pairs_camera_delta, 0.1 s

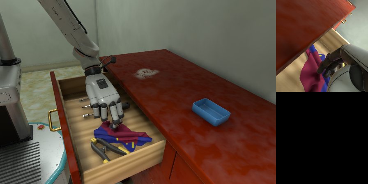R -117 112 711, -5 85 52, 60 44 -67, 54, tips 21 29 176, 34 104 178, 9 104 177, -14 57 94, -30 56 85. Camera 1111, 5 -85 -52

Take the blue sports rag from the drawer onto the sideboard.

position x=+0 y=+6 z=+3 grip=+1 thumb thumb_x=+0 thumb_y=-1 thumb_z=+0 index index_x=+0 index_y=+0 index_z=+0 middle middle_x=+0 middle_y=+0 middle_z=+0 ring ring_x=+0 ring_y=+0 ring_z=+0 little little_x=+0 little_y=+0 little_z=+0
